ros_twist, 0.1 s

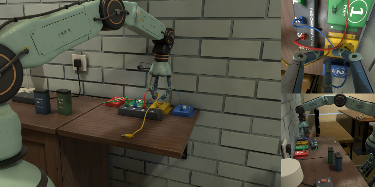R 589 -254 876, -7 4 -100, 85 -53 -8, 25, tips 0 -21 147, 18 10 146, -18 10 146. Base. Camera -418 -411 1159, 94 22 -26, 23 -97 1

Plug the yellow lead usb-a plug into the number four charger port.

twist: {linear: {x: -0.014, y: -0.008, z: 0.109}, angular: {x: 0.00, y: 0.00, z: 0.00}}
gripper: {position: 0.026}
thumb: {thumb_x: 0.000, thumb_y: 0.000, thumb_z: 0.000}
index: {index_x: 0.000, index_y: 0.000, index_z: 0.000}
middle: {middle_x: 0.000, middle_y: 0.000, middle_z: 0.000}
cmd_vel: {linear: {x: 0.000, y: 0.000}, angular: {z: 0.00}}
